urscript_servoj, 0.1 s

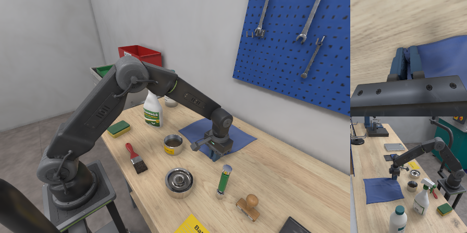R joints 16 41 87 0 52 -13, 469 -185 15, 0 0 -100, 4 100 0, 10. Camera 74 -430 505, 51 65 -56, 79 -61 0
servoj([0.2775, 0.7157, 1.5194, -0.0038, 0.9009, -0.2304])
rq_move(228)

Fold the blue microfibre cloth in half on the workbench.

servoj([0.2727, 0.7208, 1.5241, 0.0004, 0.8992, -0.2283])
rq_move(242)
